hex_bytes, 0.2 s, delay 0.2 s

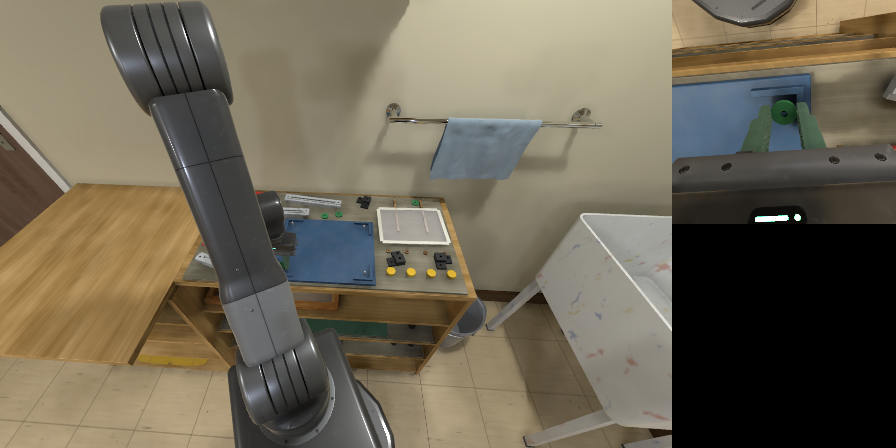R -164 655 467, 0 100 1, -100 0 6, 27. Base. Camera 1486, 0 72 69, 100 0 0

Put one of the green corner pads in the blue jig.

7FC7F9823800800800FF5800800800
